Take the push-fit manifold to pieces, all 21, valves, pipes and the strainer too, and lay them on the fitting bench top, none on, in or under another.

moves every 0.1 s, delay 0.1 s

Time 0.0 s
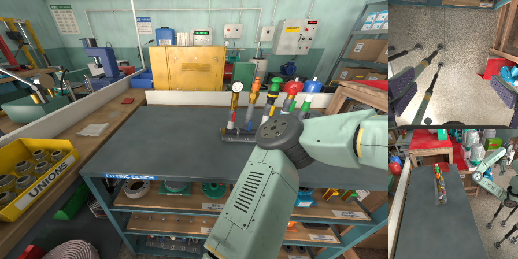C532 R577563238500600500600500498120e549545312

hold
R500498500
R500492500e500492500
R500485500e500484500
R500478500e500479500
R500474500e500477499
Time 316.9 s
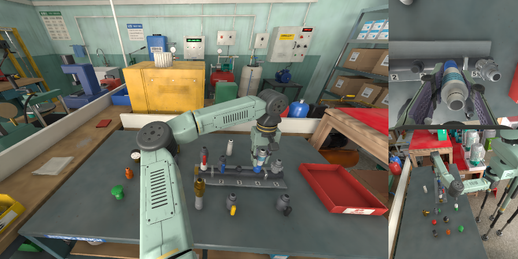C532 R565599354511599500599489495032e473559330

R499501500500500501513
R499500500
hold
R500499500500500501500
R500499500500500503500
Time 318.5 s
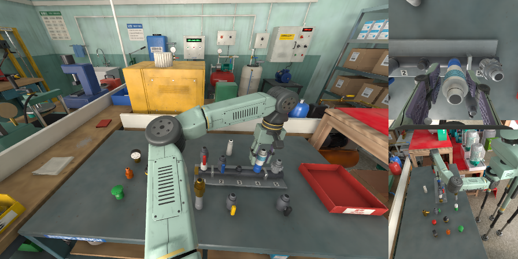C532 R565598354500600500600500494046e480555330

hold
hold
hold
hold
R500495500500499500500
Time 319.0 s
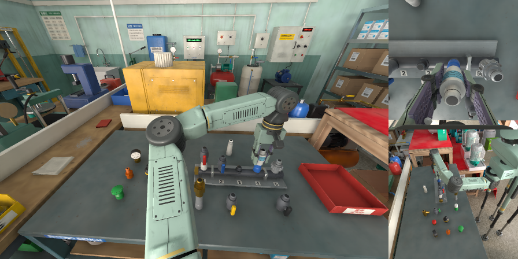C532 R565598354500600500600500494032e480555330

R500489499
R500485499501498499500
R500485500501496499500
R499487501502494498500
R499491501503491497500
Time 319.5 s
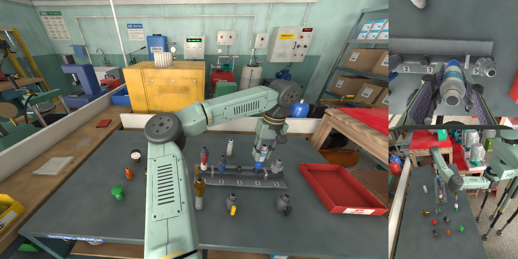C532 R565591354501600501600499499031e480552329

R498495501504488496500
R497497501504486495500
R496499501504485495500
R496500500504485495500
R497501500504485495500
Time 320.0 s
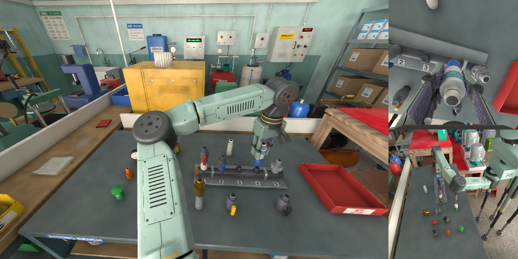C532 R563589354508599510597490523031e474550327

R498501500505485495500
R497501501505485495500
R497501501505485495500
R497501500504485494500
R497500500504485495500
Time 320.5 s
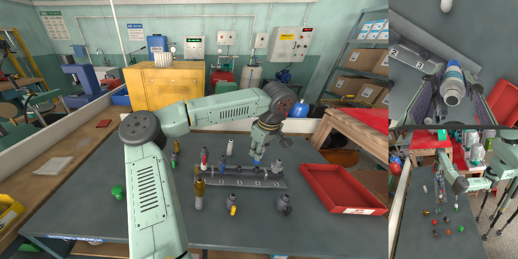C532 R562590354513597522585478548031e468548324

R497500501504485495500e493504499
R497500501505485495500e495511502
R497501501505485495500
R497500501504485495500
R497500500504485495500
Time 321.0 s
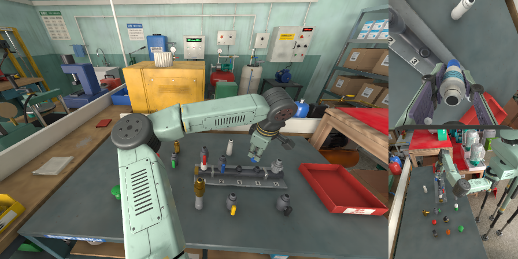C532 R560590355514593534565465568031e463549323

R497501500505485495500
R496500501505485495500
R496500500504485495500e498498499
R496501500504485495500e501506503
R497502501505485495500e503512506
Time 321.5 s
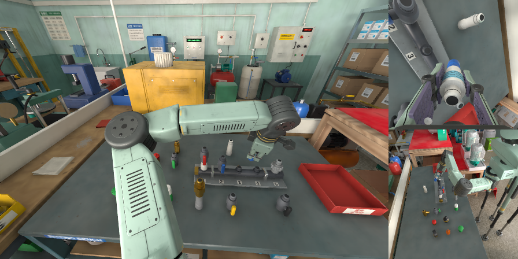C532 R558591355512588545539454580031e462547321

R497502501504485496500
R497500500504486496500
R497502499504488496500
R497505499504489497500
R497508499502491498500
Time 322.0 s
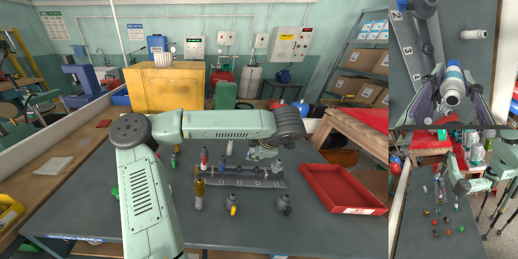C532 R557592355506584555514445582031e463549322

R497511497501494498500
R498515496501497498500
R500516497501499499500e500509504
R501515497
R501514497
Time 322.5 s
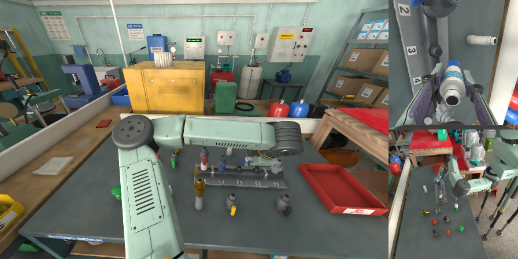C532 R556599354503582557506443582031e463551323

R500511498500500500500
R499508499
R499504499
hold
R500500500
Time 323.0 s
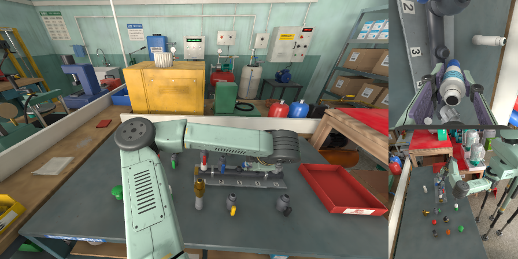C532 R556604353503582557506443582031e463553324

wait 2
R500502501
R501503502
R501504502
R501504502
R501504503
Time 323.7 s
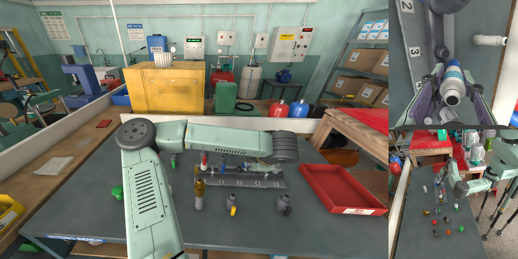C532 R556605354503582557506443582031e463554324

R501503502
R501503501
R501503501
R501504502
R500504501
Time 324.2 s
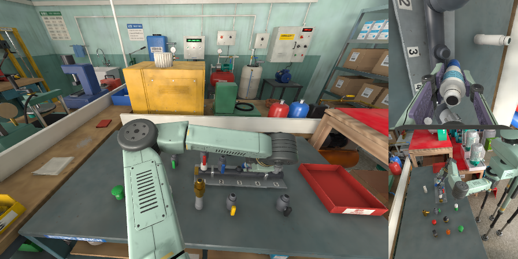C532 R556607355503582557506443582031e464555325

R500503500
R500500500
hold
hold
hold
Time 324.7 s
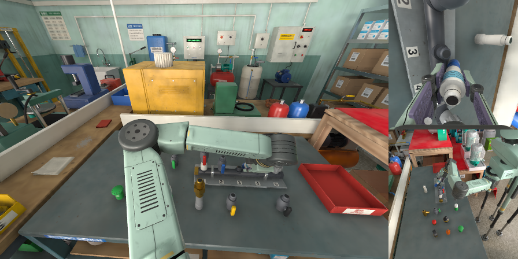C532 R557608355503582557506443582031e464555325

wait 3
R500499500
R501498500
R500498499
R499499498
hold
R500499499
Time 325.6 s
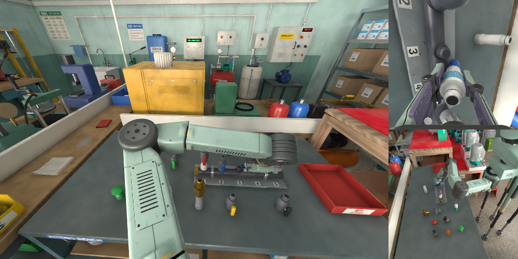C532 R556607355503582557506443582031e464555325

R500500498
hold
R500500498
hold
R500499498
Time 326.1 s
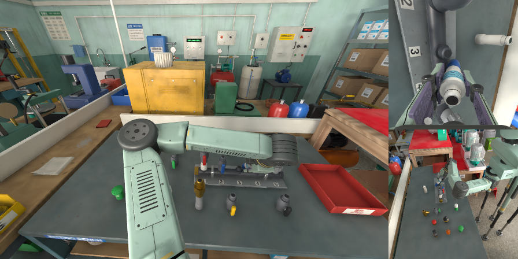C532 R556607354503582557505443582031e464554325

R500499497
R500500500
hold
hold
hold
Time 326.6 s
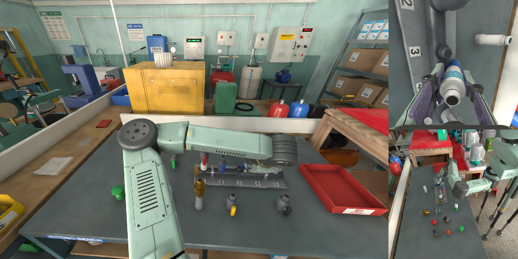C532 R556607354503582557506443582031e464554325

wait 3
R500501499
R500503499499499500500
R500503499
R500503498498500500500
R500503497
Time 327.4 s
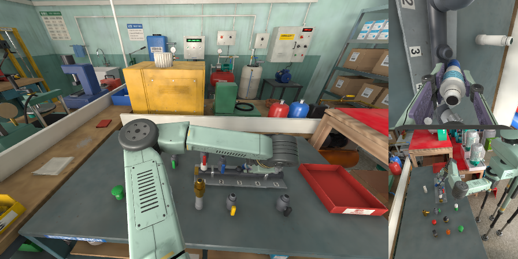C532 R556608354503582557505443582031e464555325

hold
hold
R500503496497500501500
R499503495
hold
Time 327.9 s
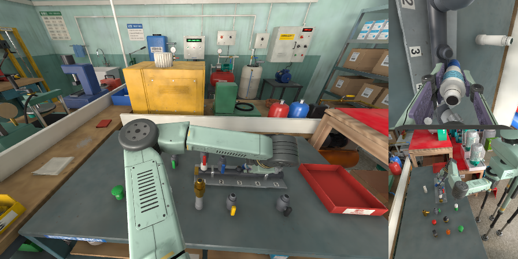C532 R556608354503582557505443582031e464555325

R499503495496500500500
hold
hold
hold
R500504494
hold
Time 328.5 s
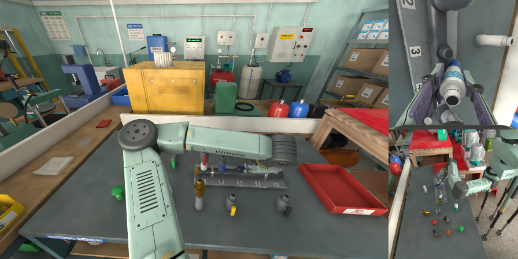C532 R556608354503582557504443582031e464555325

hold
R500503494
hold
hold
R500502493
R500502492
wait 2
R500501492
R499500492
hold
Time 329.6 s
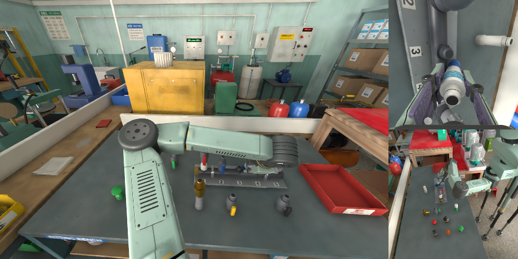C532 R556608353503582558504442582031e464554325

hold
R500500492
R501501495
hold
hold
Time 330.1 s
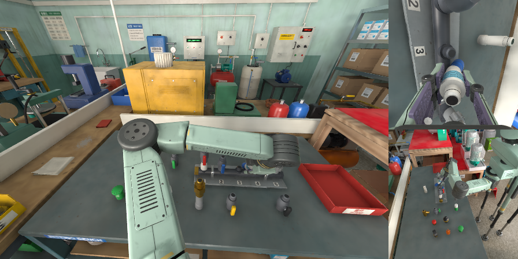C532 R556607352503583556505444583031e464554325

hold
R500500498498501500500
R500499500499501500500
R500498502500500500500
R500497503501500500500
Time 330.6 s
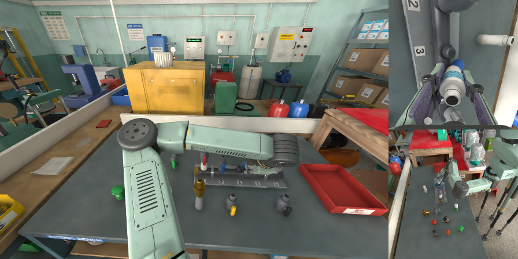C532 R556607352503583556505444583031e464554325

R499497504499500500500
R499498504495500500500
R500498505491500500500
R500498507489500501500
R501498508488500501500
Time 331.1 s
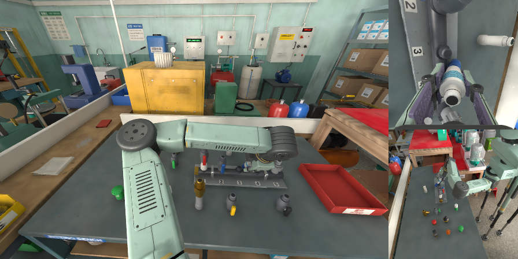C532 R556606354503587550505450586031e464555325

R501498509487500501500
R500498509487500501500
R500499509487500500500
R501500510487500500500
R501500511487500501500
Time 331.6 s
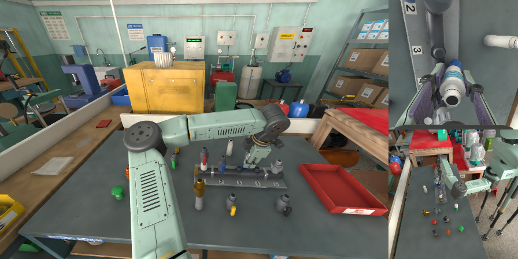C532 R556605359502596527506473596031e467557327

R502500510488500501500
R501500509489500501500
R500501506491500501500
R500501505493500501500
R501500503496500500500
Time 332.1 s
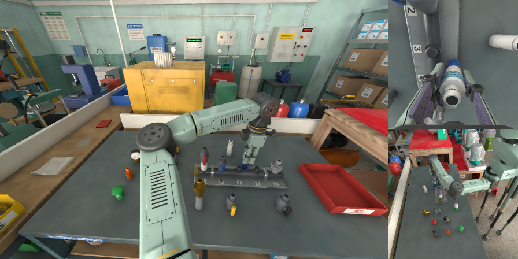C532 R557605364500600505506495600031e473560330

R500500502498499500500
hold
R500500500499500500500
hold
hold
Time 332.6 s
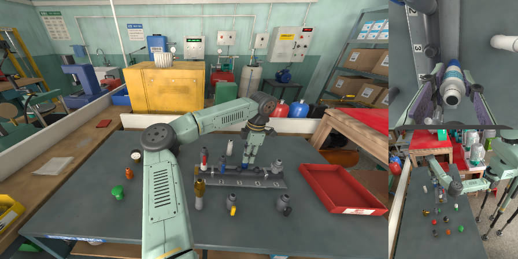C532 R557605365500600500506500600031e475561331

R500495500
R500490501e502488498
R501484504e504480496
R503482508
R507488518
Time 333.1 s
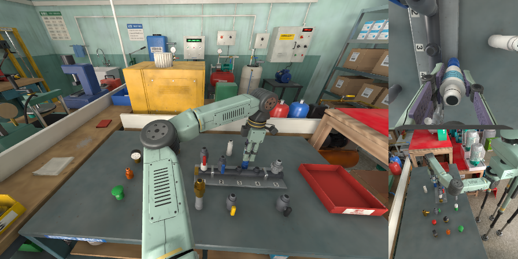C532 R557601365500600500506500600031e476557330

R511497528
R516501535
R519502538
R517506536
R514513532
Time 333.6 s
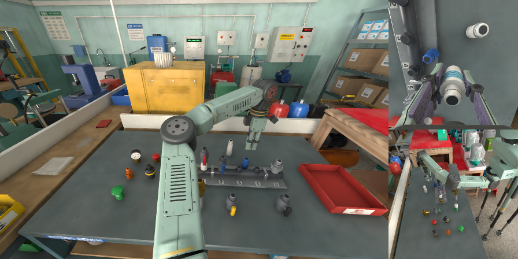C532 R564598381500600498506502600031e491556332

R509521523
R503527512
R500527504
R501525500
R501521499
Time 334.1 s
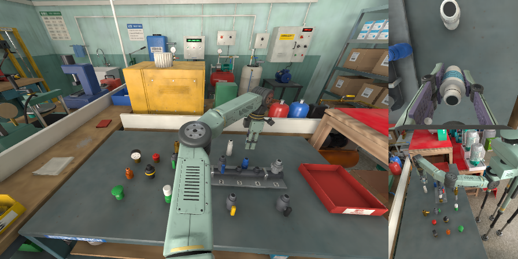C532 R568609391500600500506500600031e499562334

R501516499
R500511499
R500508500
hold
hold
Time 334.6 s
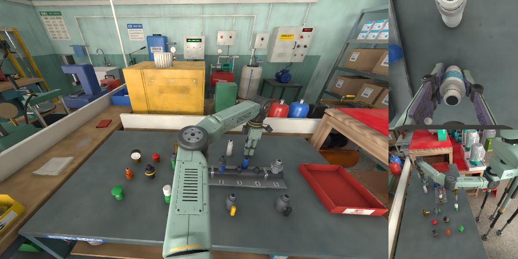C532 R568618390500600500506500600031e498566335

hold
R500500500
R499501500
R499502500
R499502501
R499502501
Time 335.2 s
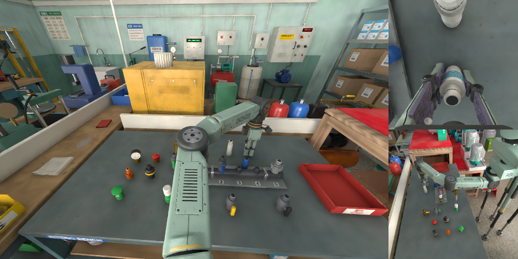C532 R568618391500600500506500600031e498566335

R500502500
R500502500
R500502500
R500502500
R499502500
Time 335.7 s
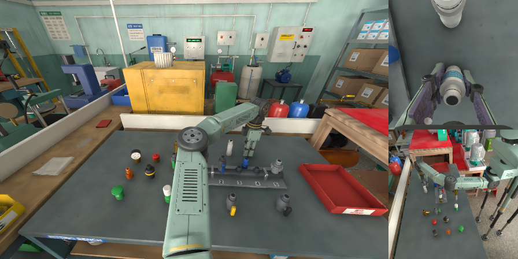C532 R568619391500600500506500600031e497567335

R499502500
R500500500
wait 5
R500500500500500500517
hold
hold
hold
hold
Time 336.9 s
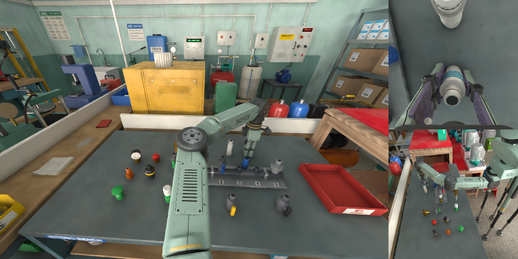C532 R568620391500600500506500600031e497567335

hold
hold
hold
hold
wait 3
R500495500
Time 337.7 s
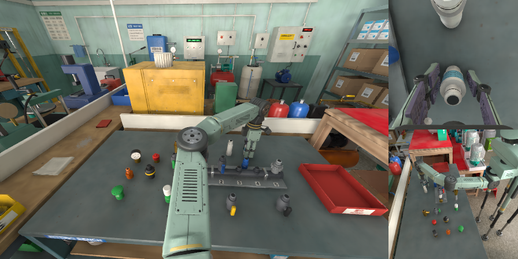C532 R568620391500600500506500600048e497567335

R500489500
R500482500
R500477500
R501470500
R500467499500500500489
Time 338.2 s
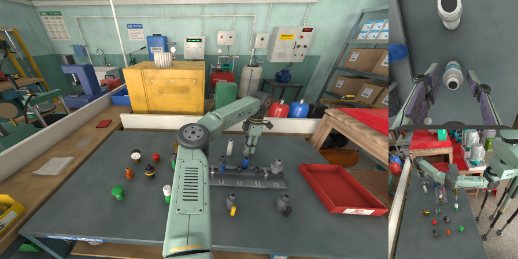C532 R568611391500600500506500600048e498563334

R496470492
R492476483
R488487476
R487497473
R488501472
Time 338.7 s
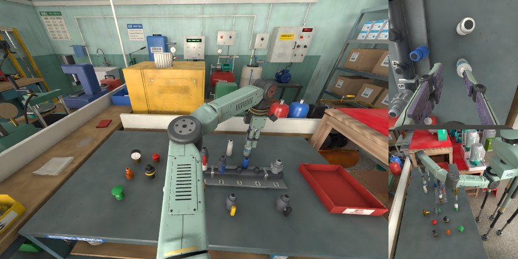C532 R564599383500600500506500600037e493556332

R489501473
R489500474
R491501475
R493506480
R495510485
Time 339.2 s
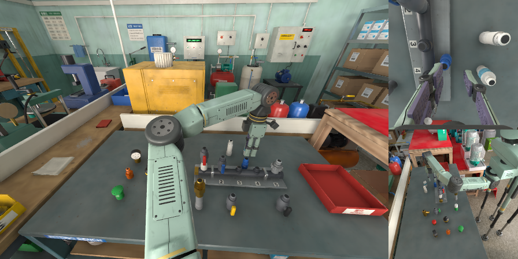C532 R559599369500600501506499600037e479555330

R497508491
hold
hold
hold
R499508499
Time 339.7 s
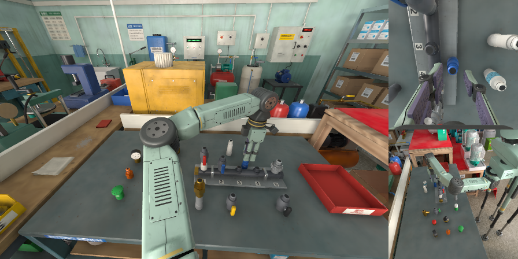C532 R557602365500600500506500600037e476556329

R498515498
R498517499
R499515499
R499513499
R500510500
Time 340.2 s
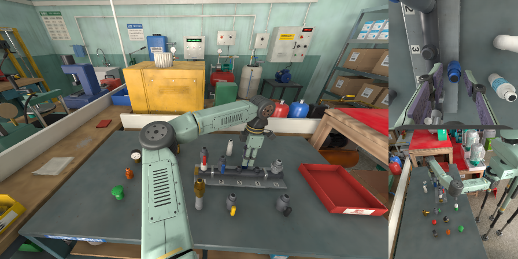C532 R557609365500600500506500600037e474559330

R500508501
R500507500
hold
R500501500
R500500500500500500477
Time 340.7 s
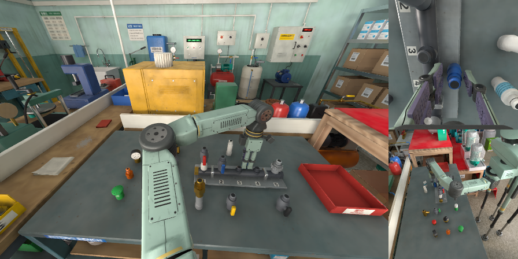C532 R557613365500600500506500600037e474561330

hold
hold
hold
hold
hold
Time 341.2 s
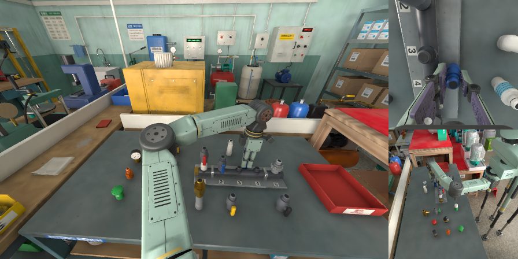C532 R557613365500600500506500600024e474561330

hold
hold
hold
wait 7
R500495500
R500489500
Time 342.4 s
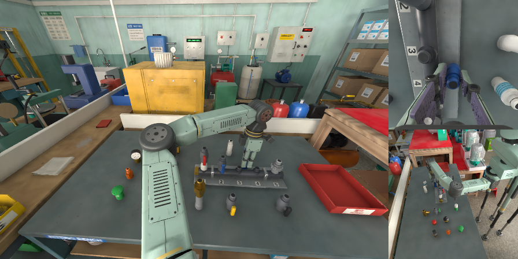C532 R557612365500600500506500600023e474561330

R500482499
R500478499
R501474496
R502472491
R501478477
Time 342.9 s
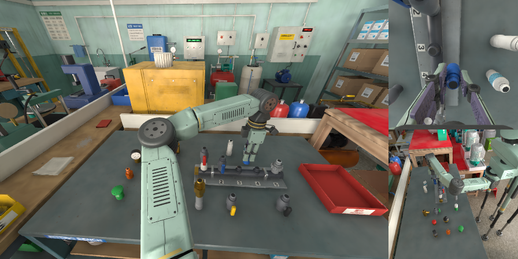C532 R557601363500600500506500600023e475556329

R498486463
R495494455
R494498452
R495500453
R497502458
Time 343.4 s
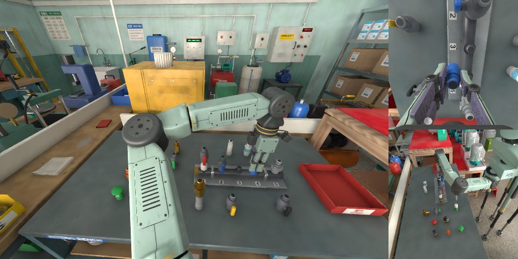C532 R555595342500600501506499600023e468550325

R498505461
R498509464e495503499
R497515472
R498521481
R500524489
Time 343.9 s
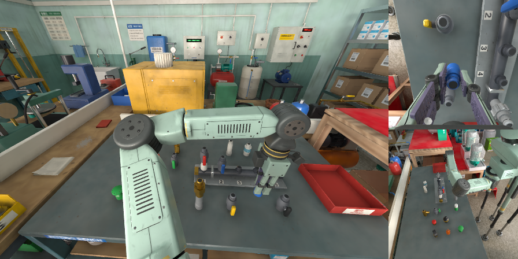C532 R554601323500600500506500600023e464550324

R501523494
R501519497
R500514500
R500510500
R499507500
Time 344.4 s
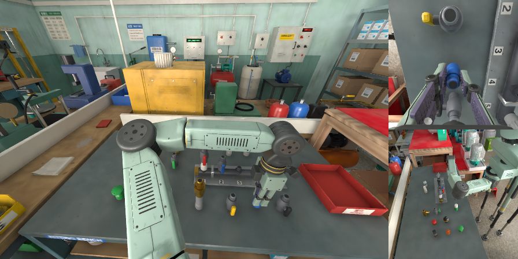C532 R554611321500600500506500600023e464555325

R500504501
R500501501
hold
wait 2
R500502500
hold
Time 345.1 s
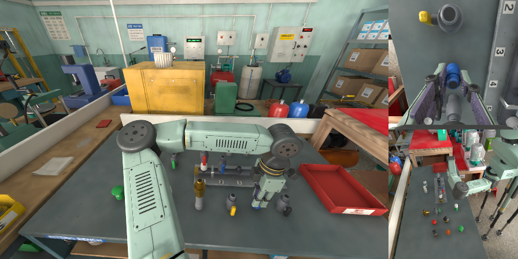C532 R554612321500600500506500600023e464555325

R500502500
R500502500
R500502500
R500502500
R500502499
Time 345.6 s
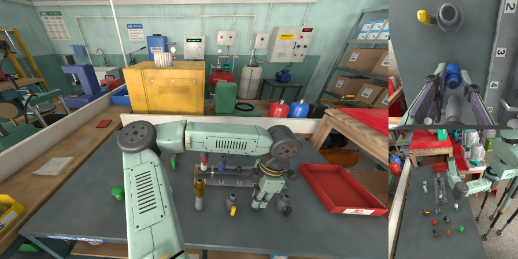C532 R554614321500600500506500600023e464556325

R500502499
R500502500
R500502500
R500502501
R500502501
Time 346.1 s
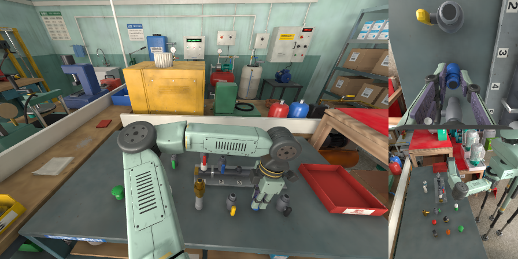C532 R554615321500600500506500600023e463556325

R500502500
R500502500
R500500500
hold
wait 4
R500500500500500500517
